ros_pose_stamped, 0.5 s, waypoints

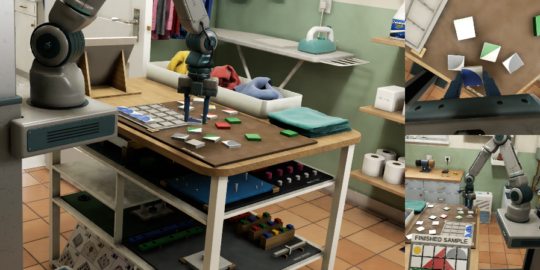R 374 -227 82, 0 -1 -100, 59 -81 1, 41. Base. Camera -800 -1265 523, 72 62 -30, 67 -74 8
pose: {position: {x: 0.3745, y: -0.2271, z: 0.0820}, orientation: {x: 0.951, y: 0.310, z: -0.001, w: 0.003}}
gripper: {position: 0.0410}
base: {forward: 0.0000, left: 0.0000, turn_left: 0.000}

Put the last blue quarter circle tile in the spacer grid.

pose: {position: {x: 0.3740, y: -0.0983, z: 0.0745}, orientation: {x: 0.800, y: 0.600, z: -0.001, w: 0.002}}
gripper: {position: 0.0361}
base: {forward: -0.0001, left: 0.0000, turn_left: 0.000}
